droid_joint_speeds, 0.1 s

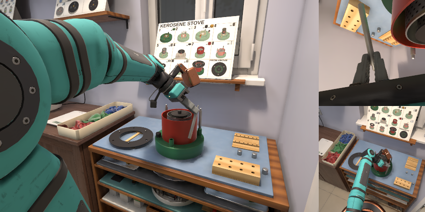R joints -27 -22 122 -47 76 67, 485 35 225, 43 -58 -69, 58 76 -29, 11. Camera -87 -268 449, 73 61 -31, 63 -78 -3

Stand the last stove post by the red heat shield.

[-0.68, -0.31, 0.29, -0.67, -0.12, 0.90, 1.00]
